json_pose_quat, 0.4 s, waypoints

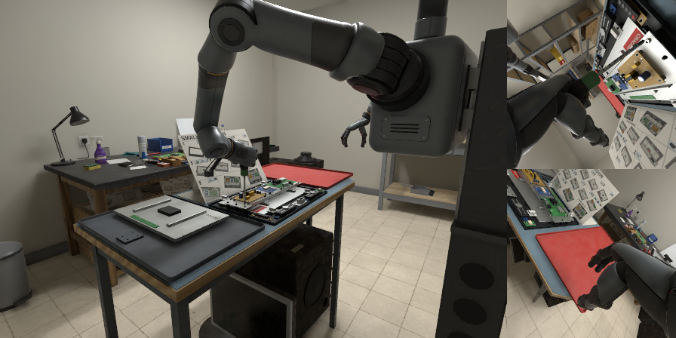R 447 -535 184, 0 0 -100, 86 51 0, 63, tips 16 7 123, 27 86 125, 6 86 125, -16 86 121. L 563 132 186, 73 -64 -24, 68 70 23, 30, tips 16 6 124, 24 -39 69, 6 -42 66, -13 -37 59. Base. Camera -131 809 370, 67 -71 -22, -73 -69 -1
{"right": {"position": [0.447, -0.535, 0.184], "rotation": [0.001, -0.493, -0.870, -0.002], "gripper": 0.063, "thumb": [0.016, 0.007, 0.123], "index": [0.027, 0.086, 0.125], "middle": [0.006, 0.086, 0.125], "ring": [-0.016, 0.086, 0.121]}, "left": {"position": [0.563, 0.132, 0.186], "rotation": [0.600, 0.361, 0.699, -0.147], "gripper": 0.030, "thumb": [0.016, 0.006, 0.124], "index": [0.024, -0.039, 0.069], "middle": [0.006, -0.042, 0.066], "ring": [-0.013, -0.037, 0.059]}, "base": [0.000, 0.000, 0.000]}

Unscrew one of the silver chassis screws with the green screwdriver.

{"right": {"gripper": 0.062, "thumb": [0.017, 0.008, 0.123], "index": [0.027, 0.085, 0.125], "middle": [0.006, 0.087, 0.125]}, "left": {"position": [0.548, 0.121, 0.186], "rotation": [0.571, 0.460, 0.639, -0.234], "gripper": 0.029, "thumb": [0.017, 0.006, 0.124], "index": [0.024, -0.040, 0.067], "middle": [0.006, -0.038, 0.062], "ring": [-0.013, -0.039, 0.060]}}
